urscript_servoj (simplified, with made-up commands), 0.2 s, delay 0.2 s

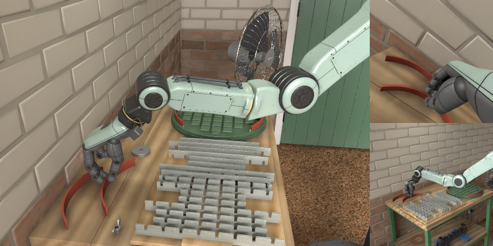R joints -3 45 56 -14 -67 23, 859 9 20, 0 0 -100, 95 -33 0, 4, tips 19 46 148, 30 69 150, 8 69 150, -13 48 75. Torso joints 627. Base. Camera 776 733 514, -14 -88 -44, -99 16 -1
servoj([-0.0482, 0.7835, 0.9819, -0.2482, -1.1616, 0.4086])
rq_move(246)
set_thumb([0.019, 0.046, 0.148])
set_index([0.030, 0.069, 0.150])
set_middle([0.008, 0.069, 0.150])
set_ring([-0.013, 0.048, 0.075])
set_torso([0.627])
set_base([0.000, 0.000, 0.0000])

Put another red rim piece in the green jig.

rq_move(232)
set_thumb([0.019, 0.042, 0.148])
set_index([0.030, 0.071, 0.150])
set_middle([0.008, 0.072, 0.150])
set_ring([-0.013, 0.048, 0.079])
set_base([0.000, 0.000, -0.0001])
